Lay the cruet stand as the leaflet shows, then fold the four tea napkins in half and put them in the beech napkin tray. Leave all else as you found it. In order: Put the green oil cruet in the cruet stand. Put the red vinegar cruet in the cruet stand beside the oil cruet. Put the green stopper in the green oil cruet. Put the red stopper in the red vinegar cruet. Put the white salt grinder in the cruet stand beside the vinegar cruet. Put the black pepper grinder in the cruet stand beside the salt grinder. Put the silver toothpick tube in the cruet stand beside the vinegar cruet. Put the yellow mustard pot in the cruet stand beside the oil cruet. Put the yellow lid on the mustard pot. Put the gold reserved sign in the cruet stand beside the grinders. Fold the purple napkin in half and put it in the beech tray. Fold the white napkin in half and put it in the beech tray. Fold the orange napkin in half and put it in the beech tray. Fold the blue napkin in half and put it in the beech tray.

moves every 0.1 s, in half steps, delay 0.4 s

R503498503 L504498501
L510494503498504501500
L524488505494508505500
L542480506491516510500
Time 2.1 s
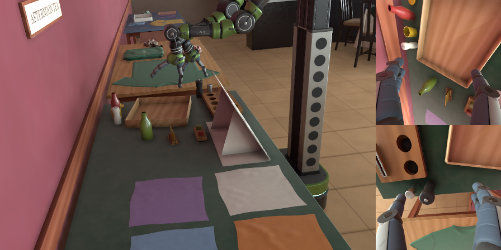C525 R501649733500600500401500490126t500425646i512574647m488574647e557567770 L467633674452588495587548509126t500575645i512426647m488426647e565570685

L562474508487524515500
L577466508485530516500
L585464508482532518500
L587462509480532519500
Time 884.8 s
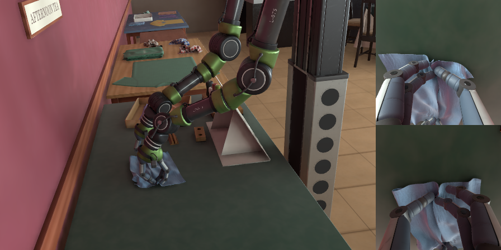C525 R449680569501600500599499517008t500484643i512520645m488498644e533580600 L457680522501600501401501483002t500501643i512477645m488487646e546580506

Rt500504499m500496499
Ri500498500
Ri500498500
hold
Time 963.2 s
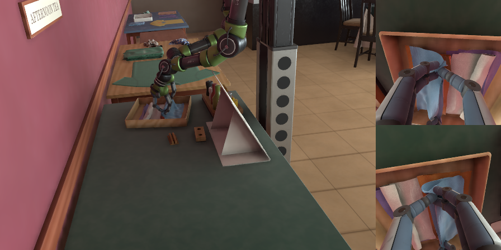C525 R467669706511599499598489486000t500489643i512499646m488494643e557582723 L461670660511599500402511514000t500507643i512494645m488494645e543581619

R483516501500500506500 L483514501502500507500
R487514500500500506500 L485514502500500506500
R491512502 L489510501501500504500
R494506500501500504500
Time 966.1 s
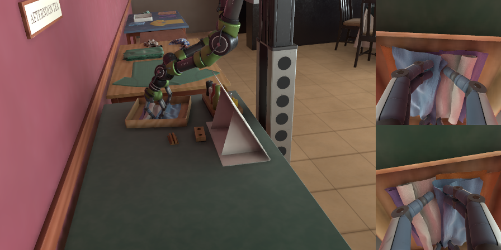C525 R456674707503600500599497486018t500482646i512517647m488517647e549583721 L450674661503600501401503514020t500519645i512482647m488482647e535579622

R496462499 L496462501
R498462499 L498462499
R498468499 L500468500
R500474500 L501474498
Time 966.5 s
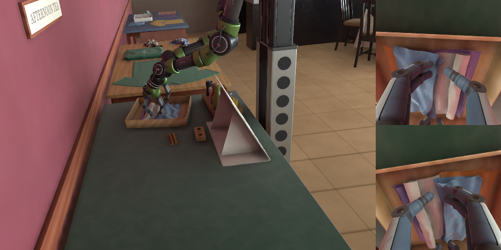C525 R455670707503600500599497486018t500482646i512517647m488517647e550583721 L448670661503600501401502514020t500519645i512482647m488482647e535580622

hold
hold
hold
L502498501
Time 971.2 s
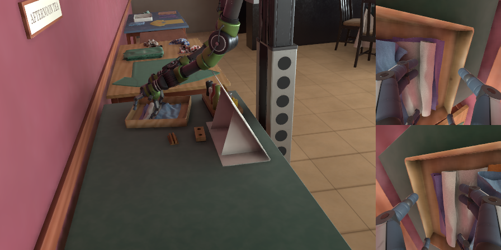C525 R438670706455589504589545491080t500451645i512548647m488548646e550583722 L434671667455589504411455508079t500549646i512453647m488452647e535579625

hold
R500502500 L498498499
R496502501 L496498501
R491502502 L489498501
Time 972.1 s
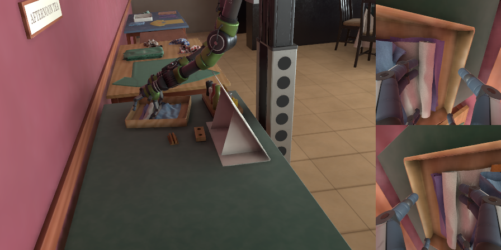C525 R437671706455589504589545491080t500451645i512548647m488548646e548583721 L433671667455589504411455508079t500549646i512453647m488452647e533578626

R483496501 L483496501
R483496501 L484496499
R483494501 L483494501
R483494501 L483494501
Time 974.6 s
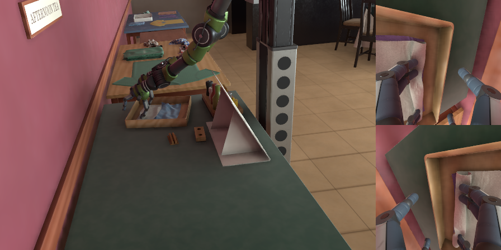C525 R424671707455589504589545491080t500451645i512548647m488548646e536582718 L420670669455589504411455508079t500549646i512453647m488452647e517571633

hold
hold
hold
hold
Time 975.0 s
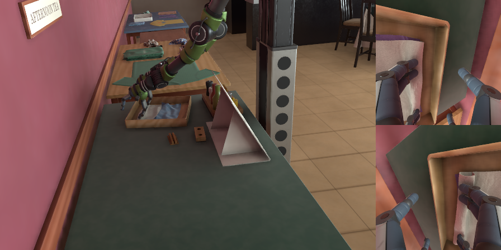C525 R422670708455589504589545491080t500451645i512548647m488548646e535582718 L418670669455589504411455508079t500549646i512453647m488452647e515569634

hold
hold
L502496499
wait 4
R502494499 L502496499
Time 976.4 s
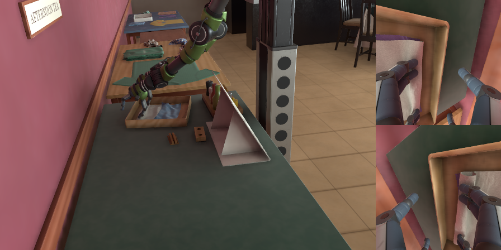C525 R422670707455589504589545491080t500451645i512548647m488548646e536582718 L418670669455589504411455508079t500549646i512453647m488452647e516570634

R531502493 L505480491
R529512494 L505482489499500498500
R524518495 L507480490
R518520497 L508480488499500498500
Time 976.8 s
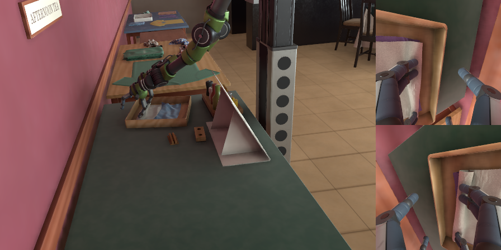C525 R425667707455589504589545491080t500451645i512548647m488548646e540583719 L419668668455589504411455508079t500549646i512453647m488452647e519572631

R511518497 L510480488501500496500
R503514497 L510480488
R497508497 L512480487501500496500
R490502499 L512480487
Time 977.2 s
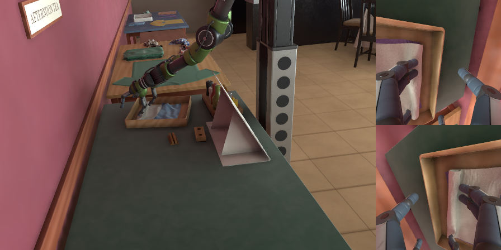C525 R429669706455589504589545491080t500451645i512548647m488548646e542583720 L419665666457590504410456508079t500549646i512453647m488452647e523575629

R487500500 L513482485499500498500
R485498502 L512482487499500498500
R485498502 L512482487
R483498501 L512482487499500496500
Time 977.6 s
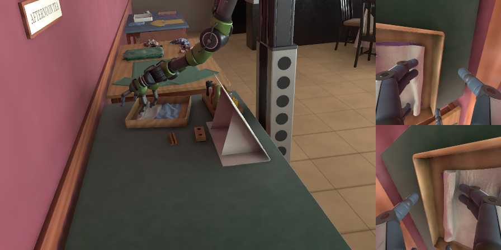C525 R430672706455589504589545491080t500451645i512548647m488548646e541583719 L420663665458591504410458508079t500549646i512453647m488452647e526576627

R483498501 L514482487
R483498501 L514486487
R483498501 L514486489501502498500
R483498501 L513488491
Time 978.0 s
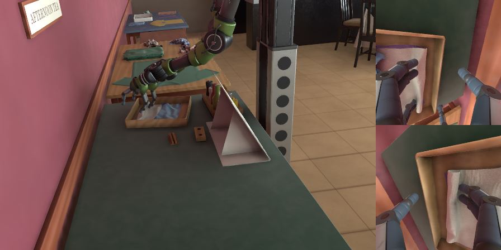C525 R427672706455589504589545491080t500451645i512548647m488548646e539583719 L422660663460591504409459508079t500549646i512453647m488452647e530578624

R483496501 L511488491501500498500
R483496501 L509490492
R485496502 L508492494
R487498500 L507494496499500498500
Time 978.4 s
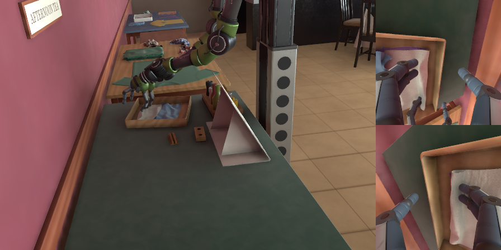C525 R424672706455589504589545491080t500451645i512548647m488548646e535582718 L424658661461592504408461509079t500549646i512453647m488452647e534579622

R489496501 L506496495
hold
L503498497500500500500
hold
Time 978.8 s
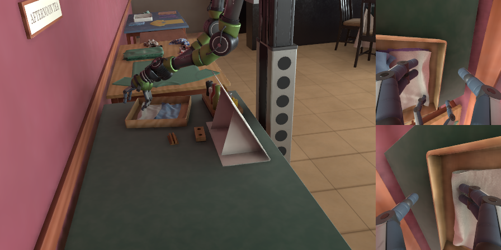C525 R421672707455589504589545491080t500451645i512548647m488548646e532582718 L425656660462592504408462508079t500549646i512453647m488452647e536580621

hold
R502496499 L504498499
R502494499 L506498500
R504488499 L511496497501500498500
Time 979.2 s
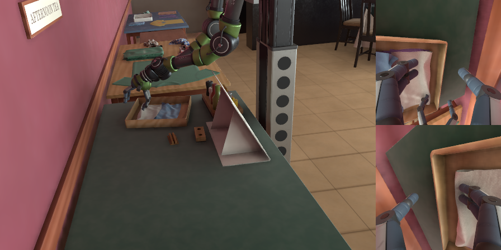C525 R420671707455589504589545491080t500451645i512548647m488548646e531582717 L426656659463593503408463509079t500549646i512453647m488452647e536580621

R506482502501500498500 L514494496
R508476502 L519492493499500496500
R508472500499500496500 L523492492499500496500
R512470501500500494500 L528492491500500494500
R516468503498500491500 L533494489500500492500
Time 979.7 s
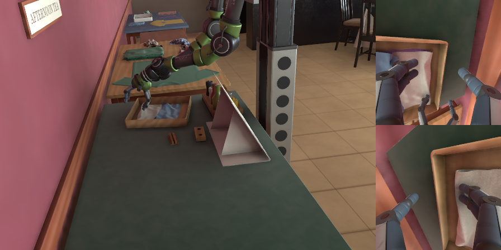C525 R420671707455589504589545491080t500451645i512548647m488548646e532582718 L426656659463593503408463509079t500549646i512453647m488452647e537580621

R520464504499500489500 L533492489498500491500
R524464503499500489500t500496500i500504499m500504500 L537492486499500489500t500505500i500495500m500495500
R532464503500500487500t500488500i500512499m500512500 L539492487500500487500t500513500i500486500m500487500
R538466505498500485500t500483501i500520500m500517501 L542492485500500487500t500518500i500479499m500482500
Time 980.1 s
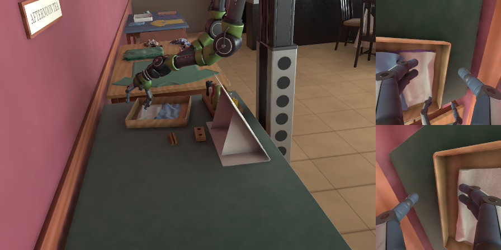C525 R421666707457590504590543491080t500451645i512548647m488548646e536582719 L430655658466594503407466509079t500549646i512453647m488452647e540581619

R544466507499498483500t500479500i500519501m500521500 L542492485498500487500t500521500i500479500m500479500
R550468508499498483500 L542492485498500485500i500486499
R556472508499498483500t500491499i500507499m500509499 L542494485498500485500
R562474510497500480500m500503500 L544494486499500483500
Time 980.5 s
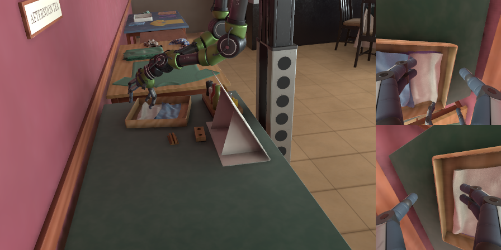C525 R424662708462592504592538491088t500447645i512552646m488552647e540583719 L435654656471596503405470509089t500554646i512448647m488447647e543582617

R566478511498500479500t500499500 L544494486498500485500i500499500
R569480512498500479500 L544496486498500485500
R573484513498500479500i500501500 L542498485498500485500
R575486514497500480500 L537498486498500485500
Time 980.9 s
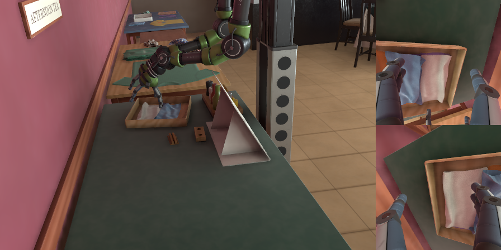C525 R432657709470595503595530491126t500426645i512571647m488573647e546583721 L442653654478598502403478509126t500574646i512427647m488426647e547582615

R573488513497500480500 L537498486498500485500
R573492513499500481500 L535498487500500485500
R569494514499500483500 L533498489500500487500
R565498513498500485500 L528498490499500489500
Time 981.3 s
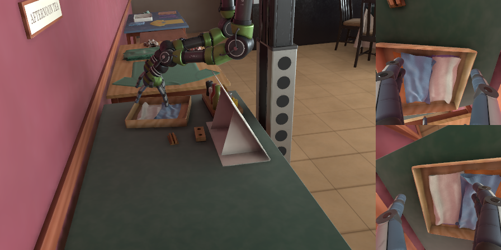C525 R444653711483599502598517491126t500425645i512574646m488574647e555582722 L449652651487599501401487509126t500575646i512426647m488426647e551583614

R557498511498500487500 L523498492498500491500
R548498508499500489500 L521500494498500491500
R538500507501500490500 L516500494
R526500505500500494500
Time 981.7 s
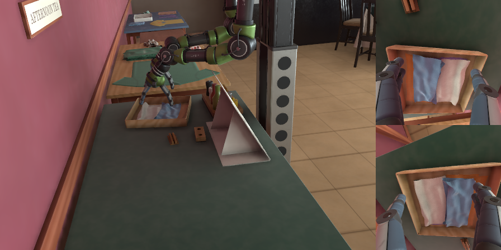C525 R456652713493600501599508491126t500425645i512574646m488574647e562581723 L455652649495600501401495509126t500575646i512426647m488426647e553583613

L507500498
hold
hold
hold
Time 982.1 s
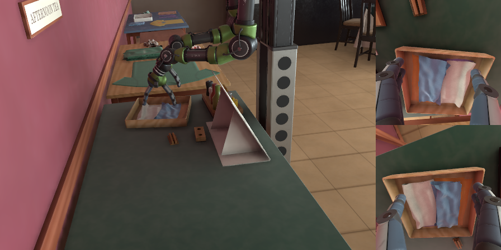C525 R463652715498600500600502491126t500425645i512574646m488574647e566581723 L457652648499600500400499509126t500575646i512426647m488426647e554583612

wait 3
L502500501
hold
hold
R502494499 L502494501
R502488499500502500500 L502488499
R504478499500504500500 L502478499
R504468501501506502500 L506470495
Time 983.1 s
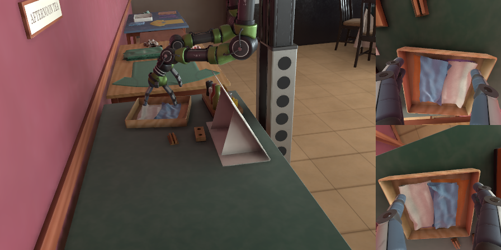C525 R464652715500600500600500491126t500425645i512574646m488574647e566581723 L458653648500600500400500509126t500575646i512426647m488426647e554583612

R506460502501508502500 L508460494499500502500
R508454500501512502500 L511454491
R510448501501514504500 L516448488501500504500
R512446501501516504500 L522446483501500504500
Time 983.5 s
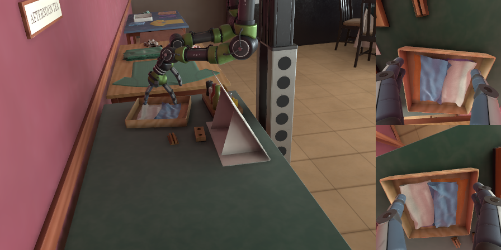C525 R464650715500600500599500489126t500425645i512574646m488574647e567581723 L458651648500600500400500509126t500575646i512426647m488426647e554583612

R516446503501518504500 L528448475501500504500
R520448504501520504500 L534448470501500504500
R524452503503520505500 L540454464501500504500
R528456504503520505500 L544456463500500506500
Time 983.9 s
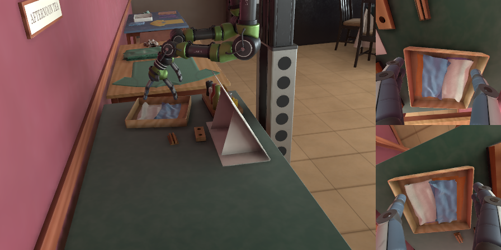C525 R465643715498600501599502483126t500425645i512574646m488574647e569580724 L460644647498600500400498509126t500575646i512426647m488426647e557583611

R530462505503520505500 L547462460
R527466506501520504500 L548466458500500506500
R527474506501518504500 L545472459
R524478505501514504500 L542478464
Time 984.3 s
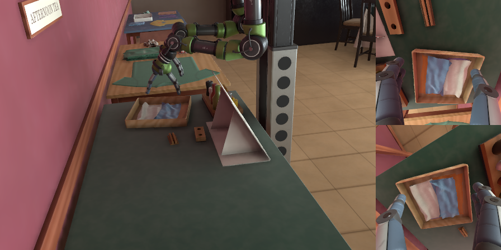C525 R468635716495600502596505473126t500425645i512574646m488574647e572579725 L465636642495600501401495509126t500575646i512426647m488426647e564583608

R520484504501510502500 L533484472499500502500
R514490502501508502500 L525490478
R510494501
hold
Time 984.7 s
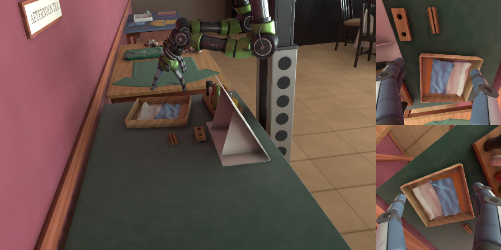C525 R473630717493600503592508462126t500425645i512574646m488574647e577577728 L473630635492600501401492509126t500575646i512426647m488426647e576581604

hold
hold
hold
hold
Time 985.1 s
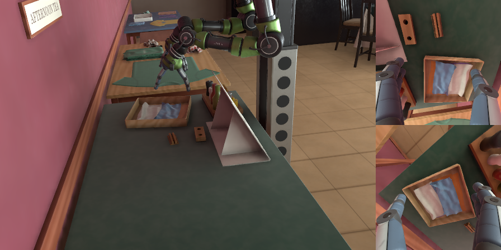C525 R474629717492600504591509459126t500425645i512574646m488574647e579577729 L476629632492600501401492509126t500575646i512426647m488426647e579580603

hold
hold
hold
hold
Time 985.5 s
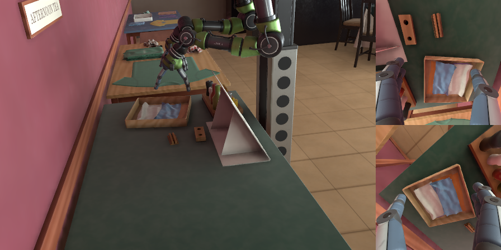C525 R475628717492600504591509459126t500425645i512574646m488574647e579577729 L476629632492600501401492509126t500575646i512426647m488426647e580580603

hold
hold
hold
hold
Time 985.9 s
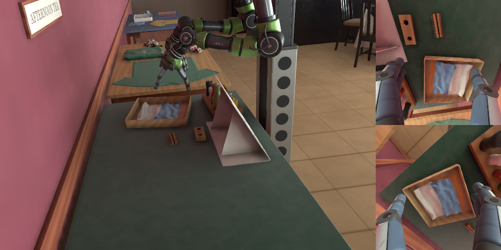C525 R475628717492600504591509459126t500425645i512574646m488574647e579577729 L476629632492600501401492509126t500575646i512426647m488426647e580580603

done
